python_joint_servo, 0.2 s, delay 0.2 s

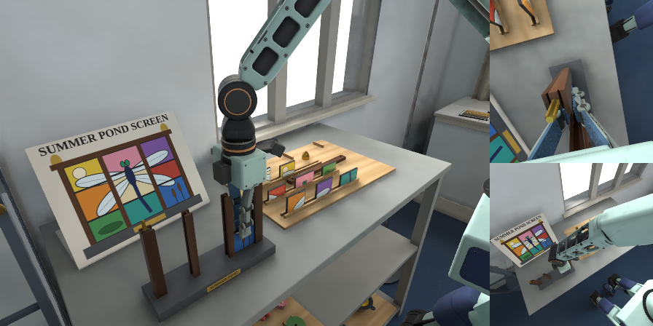R joints -9 41 23 107 -25 37 -33, 456 221 85, 0 0 -100, -99 15 0, 7. Torso joints 379. Base. Camera 83 585 504, 62 -63 -46, -72 -69 -3
arm.servo_j([-0.162, 0.718, 0.405, 1.861, -0.443, 0.650, -0.584])
arm.gripper.move(0.007)
torso.move(0.379)
base.move(0.000, 0.000, 0.000)

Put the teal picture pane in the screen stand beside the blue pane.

arm.servo_j([-0.159, 0.710, 0.409, 1.862, -0.439, 0.656, -0.587])
arm.gripper.move(0.022)
